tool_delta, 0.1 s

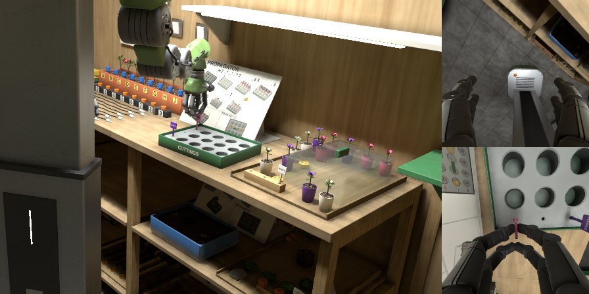R -64 540 1898, 0 100 0, -65 0 -76, 0, tips 18 -5 146, 18 9 146, -18 4 146, -18 -6 145. L -465 486 1642, 0 100 0, 99 0 -16, 126, tips 18 74 147, 18 -74 147, -18 -74 147, -18 74 147. Base. Camera 1473, 3 33 94, 100 -8 0

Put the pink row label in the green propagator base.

R499500506t500516492i500476487m500477487r500522488 L500500500500500500500 B500500500
